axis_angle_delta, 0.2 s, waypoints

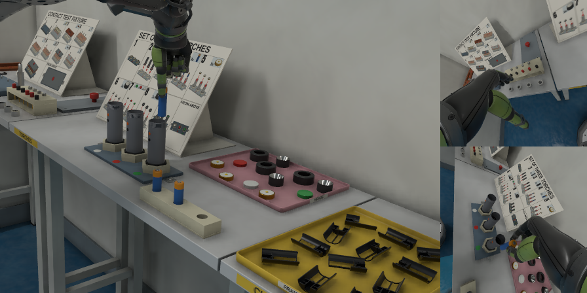R 319 -465 199, 0 0 -100, 87 50 0, 5, tips 15 33 124, 16 61 125, 6 45 63, -11 43 56, -22 41 51. L 390 215 182, 0 0 -100, -100 0 0, 96, tips 15 12 123, 21 -106 124, 4 -106 125, -13 -107 122, -28 -104 102. Base. Camera -569 -1053 422, 85 43 -31, 47 -88 7

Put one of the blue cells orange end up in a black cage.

right position: 1.5 1.8 -0.5; rotation: 0.44 -0.89 -0.10 0.4; gripper: 0.0; thumb: 0.2 1.2 -0.4; index: 0.2 -1.2 -0.4; middle: 0.0 0.0 0.0; ring: 0.0 0.0 0.0; little: 0.0 0.0 0.0
left position: 0.0 0.0 0.0; rotation: 0.88 0.48 0.06 0.4
